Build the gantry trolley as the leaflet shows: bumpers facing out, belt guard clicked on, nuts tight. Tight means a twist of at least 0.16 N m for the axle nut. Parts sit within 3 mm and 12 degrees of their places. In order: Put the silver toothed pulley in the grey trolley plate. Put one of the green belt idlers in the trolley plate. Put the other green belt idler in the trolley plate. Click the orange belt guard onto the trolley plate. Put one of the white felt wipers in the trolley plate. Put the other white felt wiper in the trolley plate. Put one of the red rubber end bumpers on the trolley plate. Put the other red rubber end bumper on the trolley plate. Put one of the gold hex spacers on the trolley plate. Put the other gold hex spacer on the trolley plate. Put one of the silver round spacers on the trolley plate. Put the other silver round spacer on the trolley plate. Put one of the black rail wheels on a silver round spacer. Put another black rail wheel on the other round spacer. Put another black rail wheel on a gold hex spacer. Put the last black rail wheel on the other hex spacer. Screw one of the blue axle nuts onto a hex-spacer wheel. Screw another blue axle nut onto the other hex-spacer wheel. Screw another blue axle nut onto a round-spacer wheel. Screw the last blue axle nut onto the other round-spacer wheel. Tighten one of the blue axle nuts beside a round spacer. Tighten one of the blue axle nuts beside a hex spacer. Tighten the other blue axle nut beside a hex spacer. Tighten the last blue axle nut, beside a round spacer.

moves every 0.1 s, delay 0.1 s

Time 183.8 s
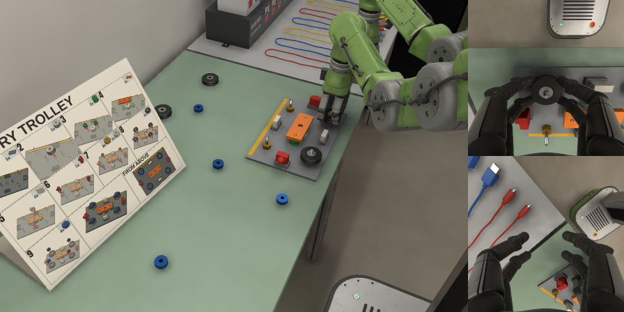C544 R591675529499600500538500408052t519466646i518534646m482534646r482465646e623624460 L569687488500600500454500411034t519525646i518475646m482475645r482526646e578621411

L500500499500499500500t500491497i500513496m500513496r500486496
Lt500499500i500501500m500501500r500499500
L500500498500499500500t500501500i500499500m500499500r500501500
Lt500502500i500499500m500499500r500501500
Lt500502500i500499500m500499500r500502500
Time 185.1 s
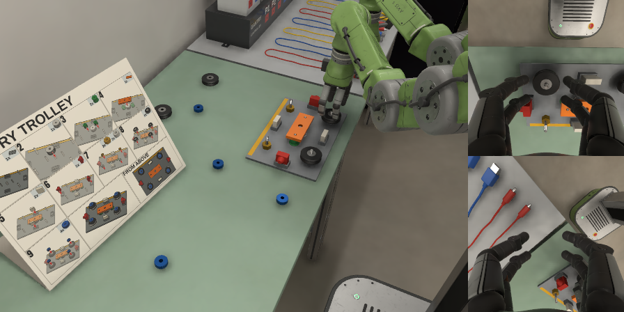C544 R591675529499600500538500408052t519466646i518534646m482534646r482465646e623624460 L568678488500600501455501411054t518534647i518465647m482466647r482534646e578620411

L501494499
hold
hold
hold
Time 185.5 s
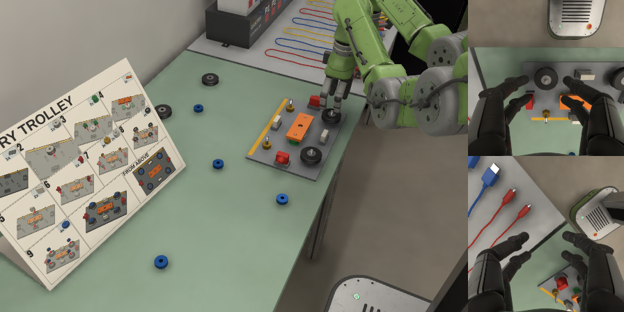C544 R591675529499600500538500408052t519466646i518534646m482534646r482465646e623624460 L568675488500600500455500411053t518534647i518465647m482466647r482534646e578620412

B505499500
B514498500
B524496500
B533495500
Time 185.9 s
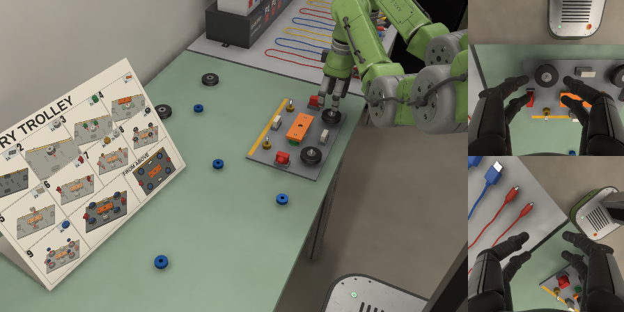C544 R588674532498600500538501408052t519466646i518534646m482534646r482465646e618624463 L565675491500600500455500411053t518534647i518465647m482466647r482534646e574620415

R496502502500500499500 B541494500
B547493500
R498500500 L498500500500500499500 B551492500
B553491501
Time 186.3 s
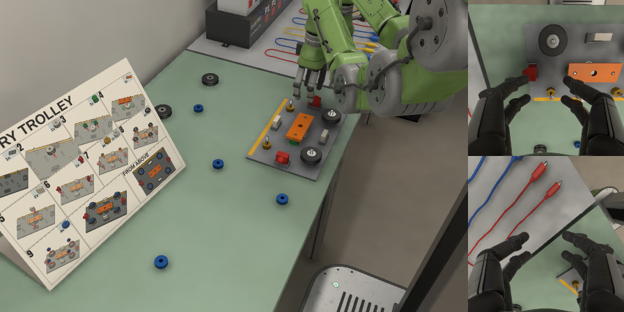C544 R570675544499600500538501408052t519466646i518534646m482534646r482465646e602624474 L548675503501600500455500411053t518534647i518465647m482466647r482534646e557620427

B554491501
L501499498 B552492500
B549493500
B544493500
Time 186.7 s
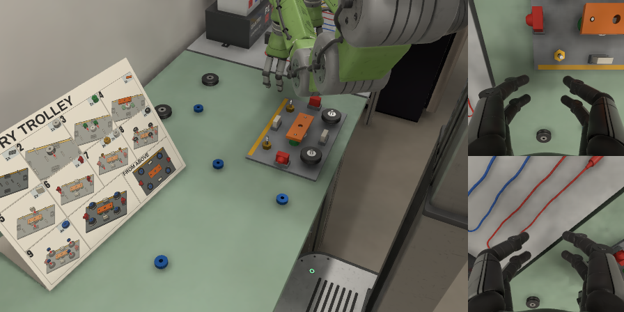C544 R551675557500600500538500408052t519466646i518534646m482534646r482465646e583624487 L529675516501600500455500411053t518534647i518465647m482466647r482534646e539620439

B537494500
B528496500
B519497500
B509498500
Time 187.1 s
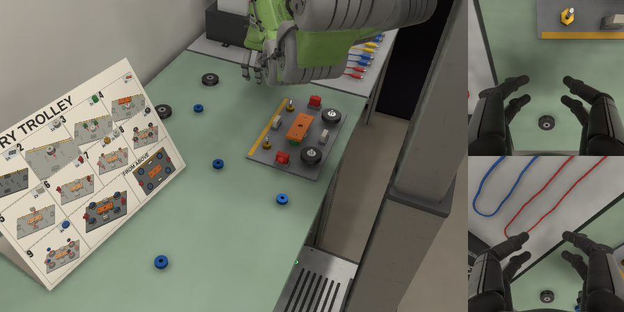C544 R540675565500600500538500408052t519466646i518534646m482534646r482465646e572624495 L517676524501600500455500411053t518534647i518465647m482466647r482534646e528620447

hold
hold
hold
hold
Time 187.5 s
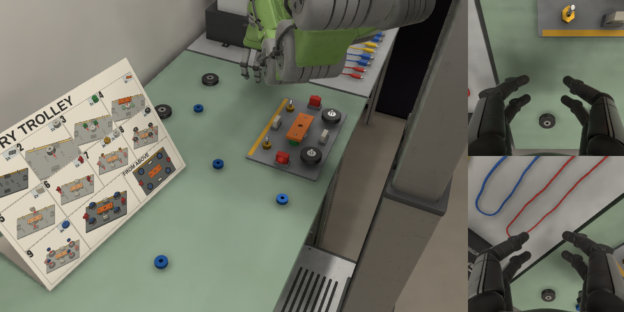C544 R541675565499600500538501408052t519466646i518534646m482534646r482465646e572624495 L518675524501600500455500411053t518534647i518465647m482466647r482534646e528620447

hold
R489502495 L488501497
R478503489 L478502491
R463504481 L464503484
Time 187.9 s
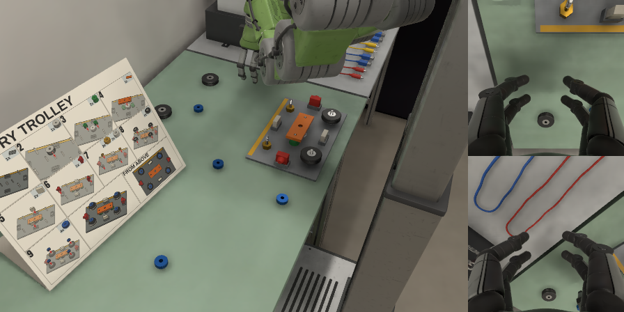C544 R536676563500600500539500408052t519466646i518534646m482534646r482465646e571624495 L513676523501600500455500411053t518534647i518465647m482466647r482534646e526621446

R450506476 L452503480
R442507473 L446504480500499500500
R441507472 L444506481
R441507473 L443506481
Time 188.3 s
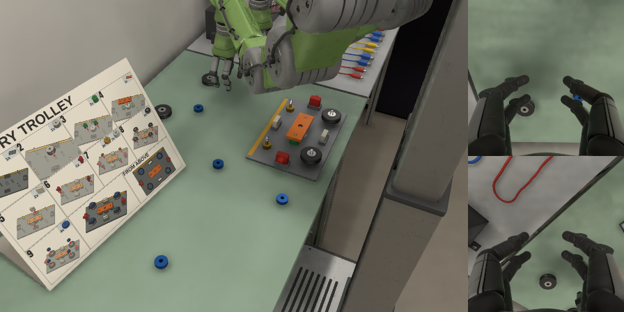C544 R512679553500600501538500408052t519466646i518534646m482534646r482465646e564626496 L490678515501600500456501410053t518534647i518465647m482466647r482534646e516622442

R441505475 L443505479
R444504476 L444506478500499501500
R450503478500500501500 L445505478
R462502482 L448505479
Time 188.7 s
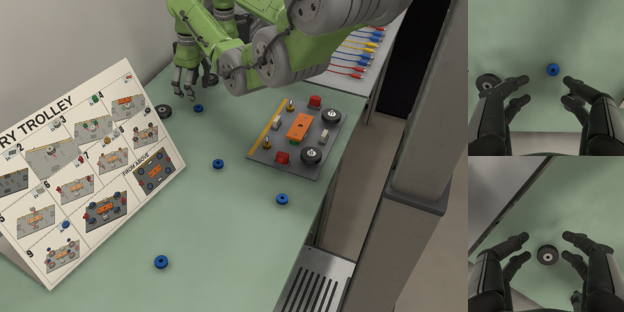C544 R488682543501600501539500408052t519466646i518534646m482534646r482465646e552625499 L466681506501600500456501410053t518534647i518465647m482466647r482534646e505620440

R474501487 L453503481
R488500493 L466501485
R497499497 L478499490
L490499495
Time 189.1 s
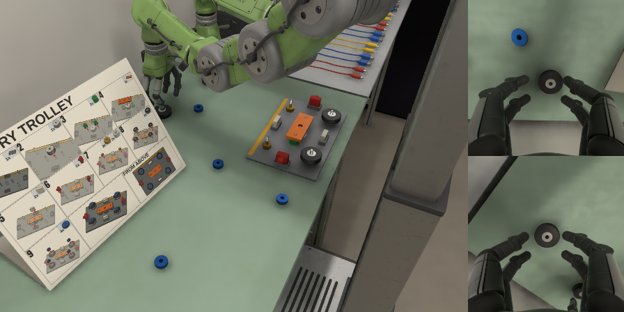C544 R481682540500600501538500408052t519466646i518534646m482534646r482465646e547624500 L449682500501600500457501410053t518534647i518465647m482466647r482534646e497616440

L498499498
hold
hold
L501502498
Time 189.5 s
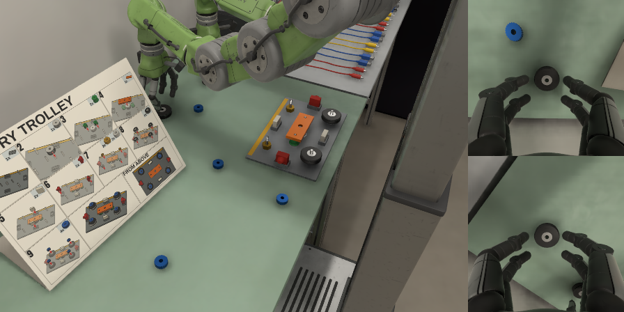C544 R481682540500600500538501408052t519466646i518534646m482534646r482465646e547624500 L449682500501600500457500410053t518534647i518465647m482466647r482534646e497616440

L502505497
L503508497
L503511498
L503515498
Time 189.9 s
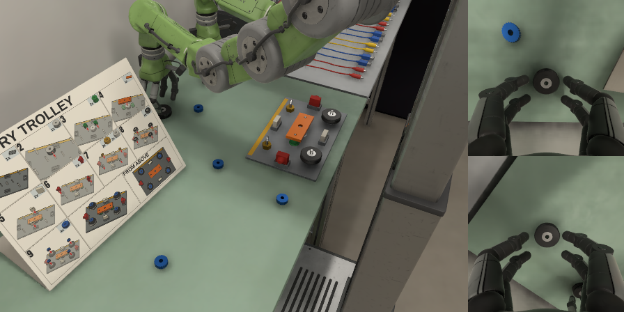C544 R481682540500600500538501408052t519466646i518534646m482534646r482465646e547624500 L449685499501600500457500410053t518534647i518465647m482466647r482534646e497617439

L502518498t500497500i500503500m500503500r500498501
L501514499t500491500i500509500m500509500r500492501
L500507499501500501500t500495500i500505500m500504500r500495501
L500502499t500492498i500511498m500511498r500489498
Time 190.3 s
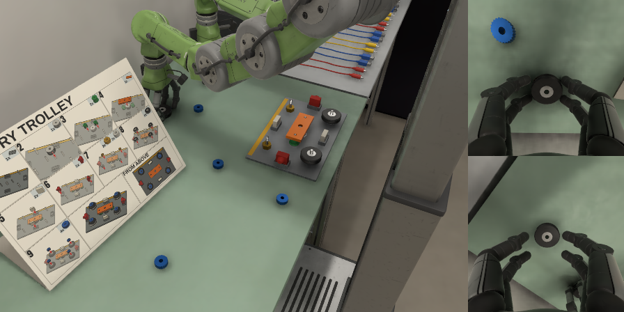C544 R481682540500600500538501408052t519466646i518534646m482534646r482465646e547624500 L449692500500600500457500410042t518528647i518471647m482471647r482530647e497617440

Lt500497500i500503500m500502500r500497500
Lt500499500i500505500m500501500r500495500
Lt500492498i500512497m500512497r500488497
Lt500482494i500525491m500526491r500475491
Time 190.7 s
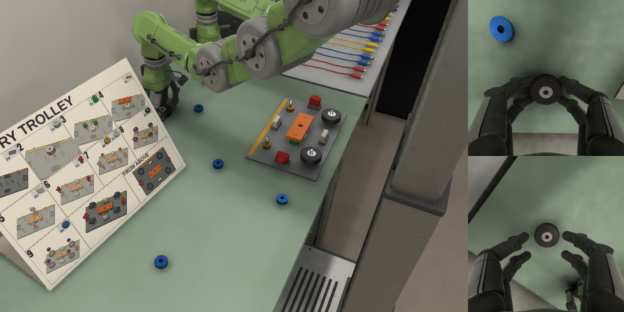C544 R481682540500600500538501408052t519466646i518534646m482534646r482465646e547624500 L449692500500600500457500410037t518527647i518473647m482473647r482527647e497617439

Lt500476491i500533486m500534486r500467486
Lt500479492i500530488m500530488r500470488
L501497498t500481493i500528489m500528489r500472489
L503488497t499482494i500526490m500526490r500474490
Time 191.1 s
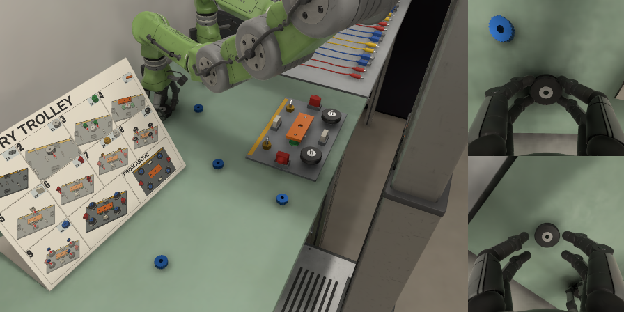C544 R481682540500600500538501408052t519466646i518534646m482534646r482465646e547624500 L449692499500600500457500410034t519525646i518475646m482475646r482525646e497617439

L507477496t499483494i500525491m500525491
L520469488r500475491
L535467479t500484494i500524491m500524491r500476491
L548476473
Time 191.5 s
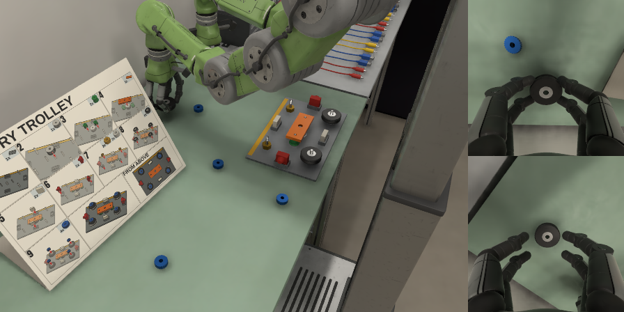C544 R481682540500600500538500408052t519466646i518534646m482534646r482465646e547624500 L457681495500600501457501410034t519525646i518475646m482475646r482525646e505624432

L554488471499499499500
L556496471
L555499473
L556500473
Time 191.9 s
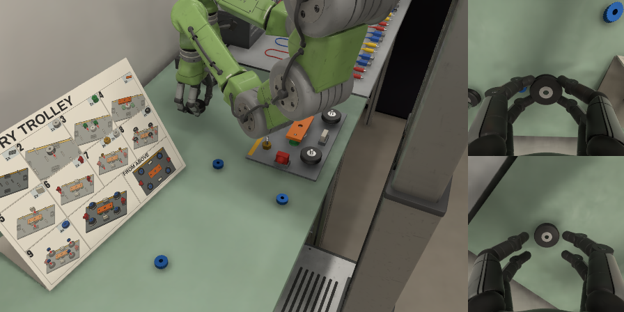C544 R481682540500600500538500408052t519466646i518534646m482534646r482465646e547624500 L481677483500600501457501410034t519525646i518475646m482475646r482525646e520633418

L556500472
L557501470499499499500
L557502470
L554502473
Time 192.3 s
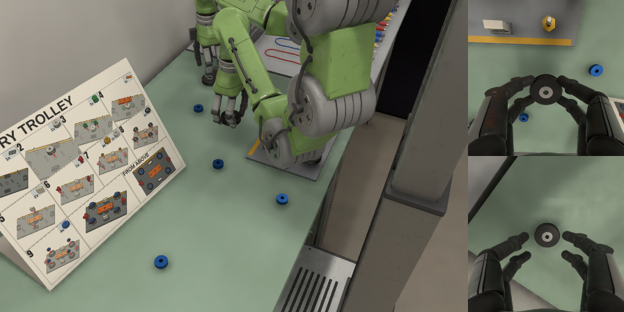C544 R481682540500600500539500408052t519466646i518534646m482534646r482465646e547624500 L505677471500600501458501409034t519525646i518475646m482475646r482525646e531637401

L548502477
L536503483
L524504488
L513503493
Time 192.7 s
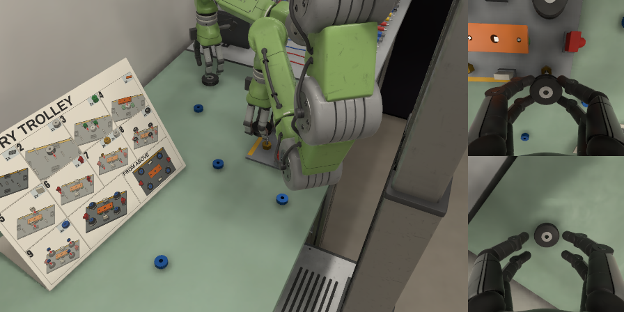C544 R481682540500600500539501408052t519466646i518534646m482534646r482465646e547624500 L520678463500600500458500409034t519525646i518475646m482475646r482525646e535638390

L505501497
R501499499
hold
hold
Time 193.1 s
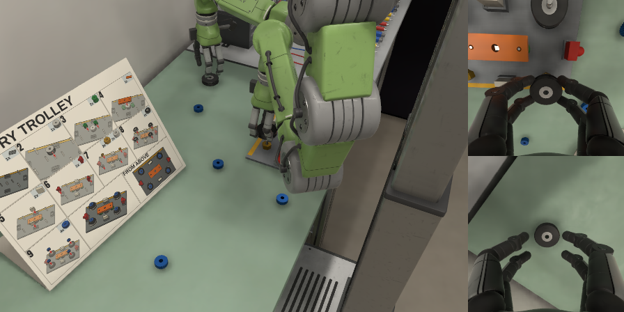C544 R481682540500600500539501408052t519466646i518534646m482534646r482465646e547624500 L522679462501600500458500409034t519525646i518475646m482475646r482525646e535638390

L502501499
L503502498
L502503498
L501503499
L501504499
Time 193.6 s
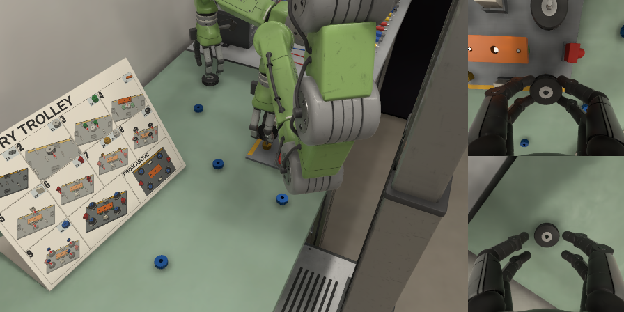C544 R481682540500600500538501408052t519466646i518534646m482534646r482465646e547624500 L522680462501600500458500409034t519525646i518475646m482475646r482525646e535639389

L501505499
L500505499
L500505499
L501505499
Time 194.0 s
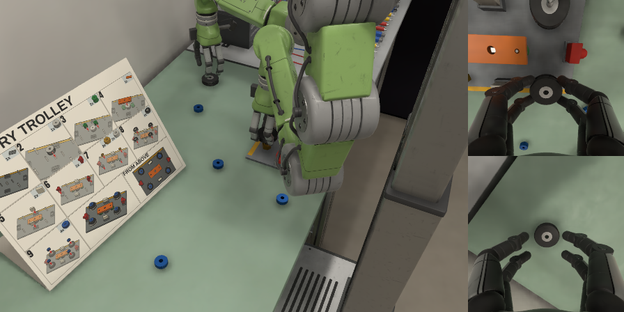C544 R481682540500600500538501408052t519466646i518534646m482534646r482465646e547624500 L522682462501600500458500409034t519525646i518475646m482475646r482525646e535639388

L501505499
L501505500
L501505499
L500505499
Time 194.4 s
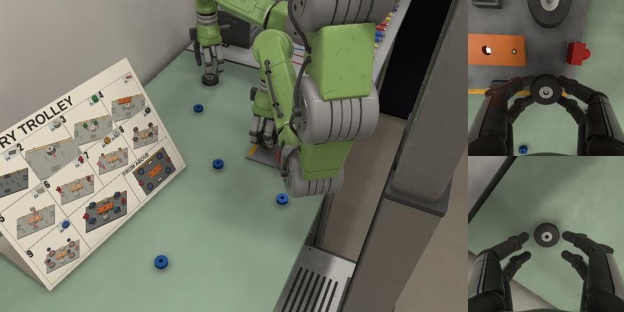C544 R481682540500600501538501408052t519466646i518534646m482534646r482465646e547624500 L522685462501600500458500409034t519525646i518475646m482475646r482525646e536640388

L500505499
L500505499
L501505499
hold
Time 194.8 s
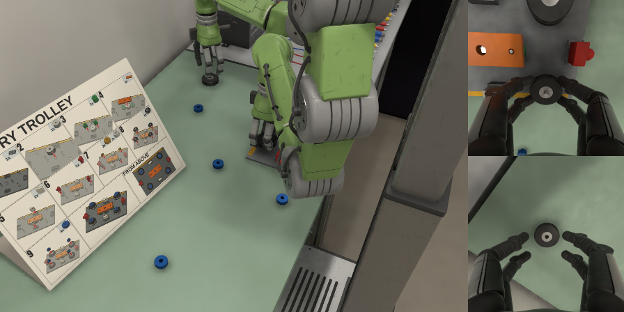C544 R481682540500600501538501408052t519466646i518534646m482534646r482465646e547624500 L522687462501600500458500409034t519525646i518475646m482475646r482525646e536640388

hold
L501500499
hold
hold
hold
L501499499
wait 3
R501500499 Lt499484495m500523492
R503506500 L500501499500499500500t500492498i500512497m500512497r500488497
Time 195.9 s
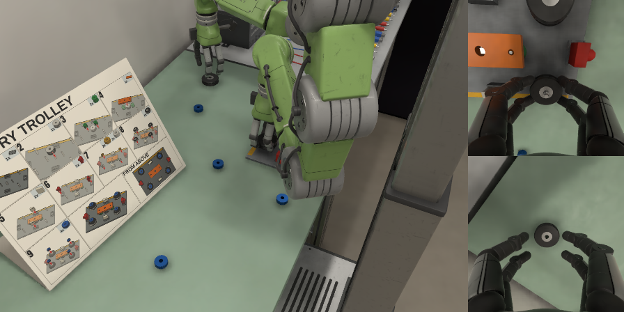C544 R481682540500600501538501408052t519466646i518534646m482534646r482465646e547624500 L522687462501600500458500409034t519525646i518475646m482475646r482526646e536640388

R504514500 Lt500501500i500500501m500500501r500500501
R503520500 L500501499500499500500i500499500m500499500r500501500
R501522500t500502500i500498500m500498500r500503500 Lt500501500i500499500m500499500r500501500
R501516500t500508500i500492500m500492500r500508500 Lt500502499i500498499m500498499r500502499
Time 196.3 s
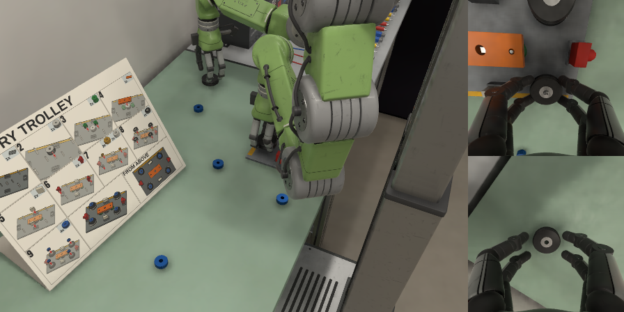C544 R482689540500600500538500408052t519466646i518534646m482534646r482465646e548626500 L522687462501600500459501409038t520527646i518473647m482473647r482527647e536640388

R501508500t500505500i500496500m500495500r500505500 L501501499t500503500i500497500m500497500r500503500
R501503499t500506499i500490498m500490498r500510498 Lt499507500i500493500m500493500r500507500
Rt500515496i500477493m500477493r500522493 L501498499t499506501
Rt500523492i500466487m500466487r500534487 L501487500r500504500
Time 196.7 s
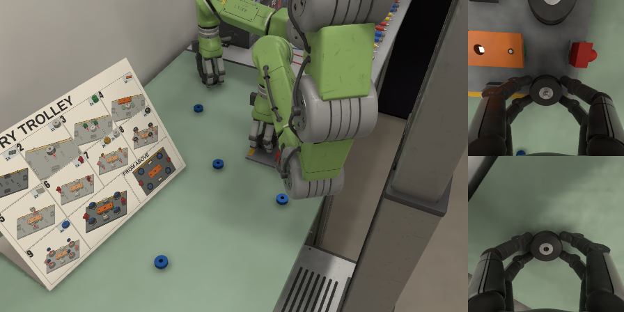C544 R482692540500600500538501408040t519472646i518528646m482529646r482471646e548627500 L522688462501600500460500409044t519530646i518470646m482470646r482530646e536640388

Rt500523491i500468487m500466486r500534486 L501475500
L500471501
Rm500468487 L500474501500501501500
L500485500
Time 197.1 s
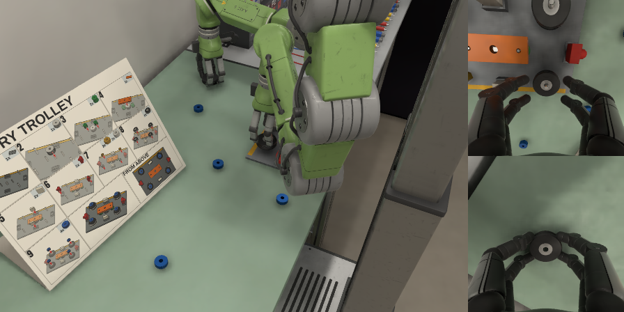C544 R482693540500600501538501408033t519475645i518524645m482525645r482474645e548627500 L522678462500600501459501409053t519534647i518466646m482466646r482534646e535638390

R501498499t499521492
R500490499
R500479499
R500469499 L501499499
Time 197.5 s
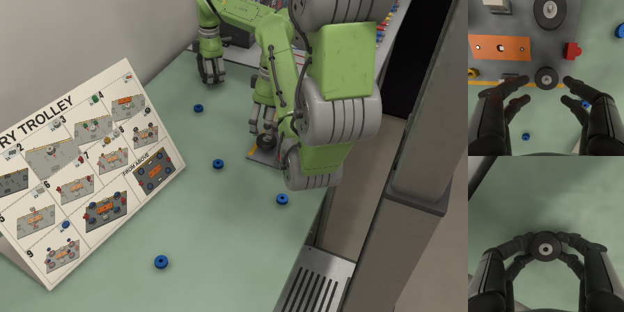C544 R482690540500600501539501408033t519475645i518524645m482525645r482474645e548626500 L522676463500600500459500409053t519534647i518466646m482466646r482534646e535637390

R501464499
R501469498
R500478498
R500489499
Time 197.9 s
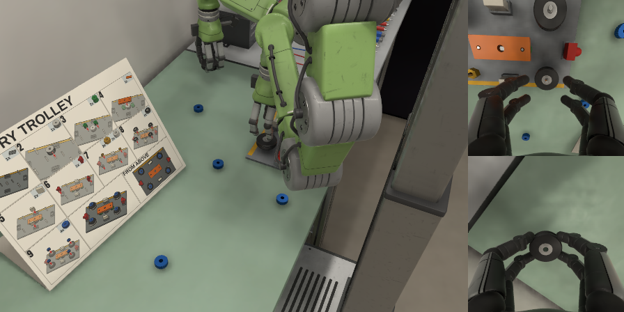C544 R482678540499600501538501408032t519475645i518524645m482525645r482474645e548624499 L522675462500600500459500409053t519534647i518466646m482466646r482534646e535637390

hold
Ri500471488
hold
R501498499 B499500500
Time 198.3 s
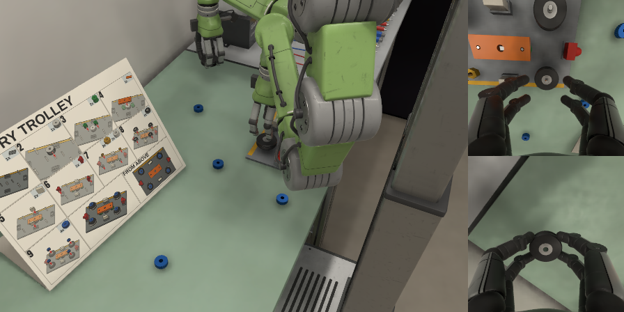C544 R482676540500600501538501408033t519475645i518524645m482525645r482474645e548623500 L522675463500600500459500409053t519534647i518466646m482466646r482534646e535637390

B493504500
B481510500
B468517500
B458522501
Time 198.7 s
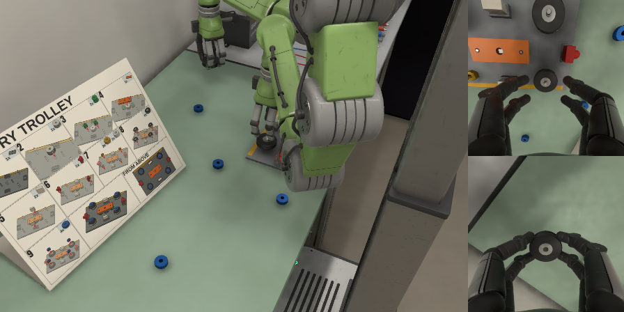C544 R485676536500600500538500408033t519475645i518524645m482525645r482474645e553623493 L525676459500600500459500409053t519534647i518466646m482466646r482534646e540637383

R504495493 B451526501
B449527501
B451526500
B457523500
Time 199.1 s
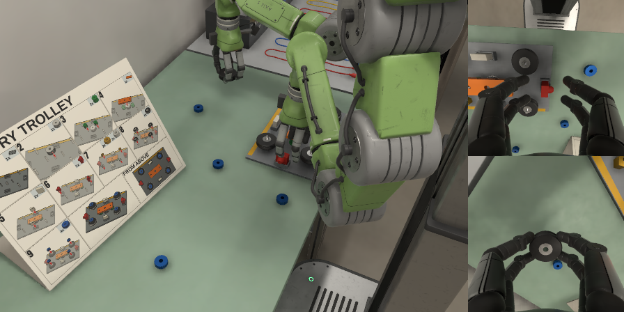C544 R500675514499600501539501408033t519475645i518524645m482525645r482474645e567623473 L540675437500600501459500409053t519534647i518466646m482466646r482534646e554637364

B466517500
B479511501
hold
hold
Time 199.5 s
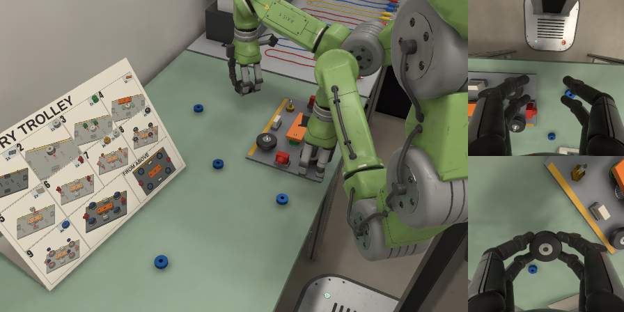C544 R508675503499600501539501408033t519475645i518524645m482525645r482474645e573623465 L548675426500600501459501409053t519534647i518466646m482466646r482534646e561637355

hold
hold
hold
hold
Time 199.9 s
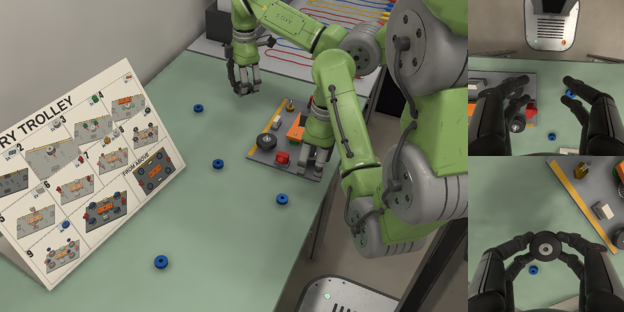C544 R507676505500600500539500408033t519475645i518524645m482525645r482474645e573623464 L547676428500600500459500409053t519534647i518466646m482466646r482534646e561637355

hold
Ri501471488m501468487r501532487
hold
Ri501471488m501468487r501533487
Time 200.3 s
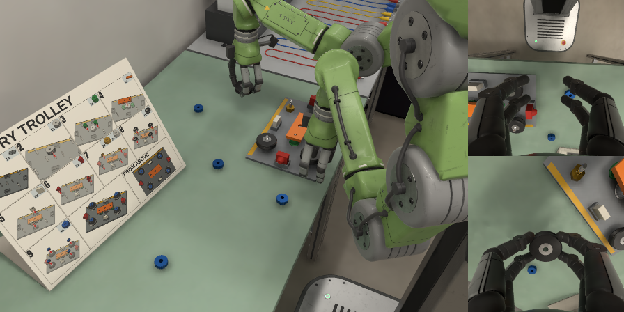C544 R508675504500600501539501408033t519475645i518524645m482525645r482474645e573623464 L548675427500600500459500409053t519534647i518466646m482466646r482534646e561637355

R503500500i501471488m501468487r501533487 L498500501
R513499498i501471488m501468487r501533487 L490501503
R525500496i501471488m501468487r501532487 L478502506t500497500i500503500m500503500r500497500
R541502495i501471488m501468487r501532487 L463503511t500491500i500509500m500509500r500491500
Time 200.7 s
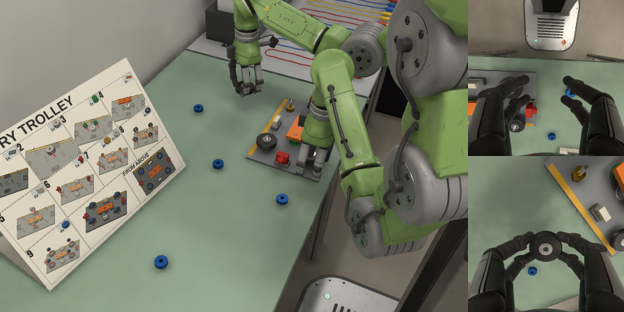C544 R511676504500600501539501408033t519475645i518524645m482525645r482474645e577624462 L544676428500600500459500409053t519534647i518466646m482466646r482534646e560637358

R552505495i501471488m501468487r501532487 L450503516t500488500i500512500m500512500r500488500
R554506496i501471488m501468487r501532487 L444504519t500488500i500512500m500512500r500488500
R548506497500499499500i501471488m501468487r501532487 L442506519t500497499i500504499m500504499r500496499
R536504498i501471488m501468487r501532487 L442507518t500489496i500516495m500516495r500484495
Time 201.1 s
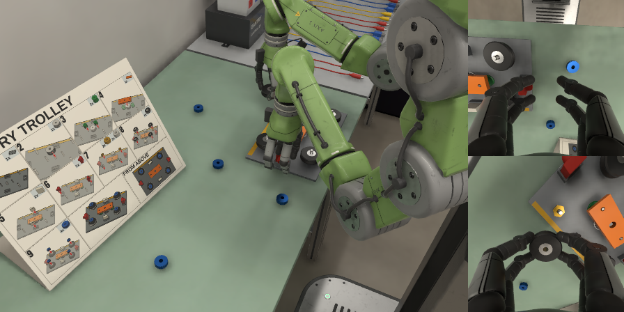C544 R532678502499600501539501408033t519475645i518524645m482525645r482474645e594628454 L523678436501600500459500409028t519521647i518477646m482477646r482522646e553637371

R524502498i502471488m502468487r502532486 L443506517t500498500i500503500m500503500r500497500
R512500498i502471488m502468487r502532486 L447506515t500493499i500509498m500509498r500491498
Ri502471488m502468487r502532487 L454505514501500501500t500503502i500496503m500496503r500504503
R501499499i502471488m502468487r502532487 L466503510t500497499i500506499m500506499r500494499
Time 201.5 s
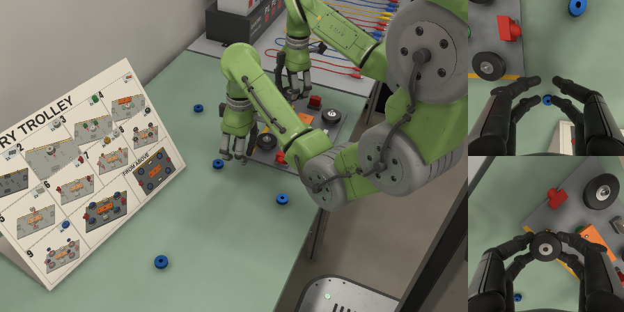C544 R540679502499600501540501408033t519475645i518524645m482525645r482474645e598628451 L499682443501600499459500409015t519516645i518485645m482485644r482515645e541633383

Ri502471488m502468487r502532486 L478501506t500503501i500496502m500496502r500505502
Ri502471488m502468487r502532486 L491500503
Ri502471488m502468487r502532486 L498499500
Ri502471488m502468487r502532487
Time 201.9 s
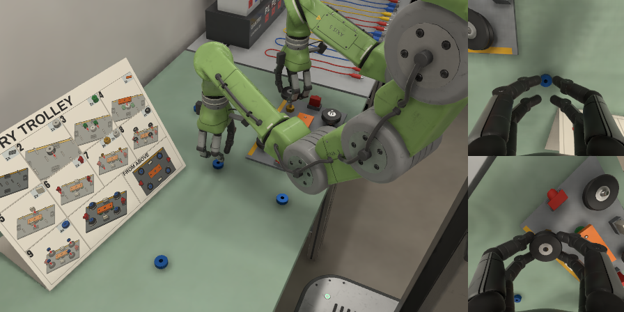C544 R540679502500600501540501408033t519475645i518524645m482525645r482474645e598628451 L490682446501600500459500409019t519518646i518483646m482483646r482518646e538631386

Ri502471488m502468487r502532486
R500500499 Li500499500m500499500
R501502498
R502503497
